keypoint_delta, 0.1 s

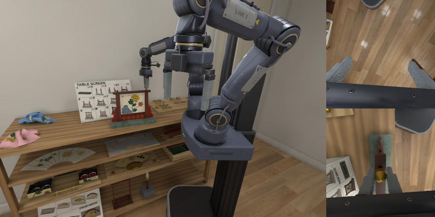R -110 270 1129, 0 100 0, 43 0 -90, 22. L 60 129 406, 0 100 0, 72 0 -69, 110. Base. Camera 544, 1 36 93, 100 -3 0

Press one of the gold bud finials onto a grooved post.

R501503500501501496497501505 L500500500500500500500500500 B500500500
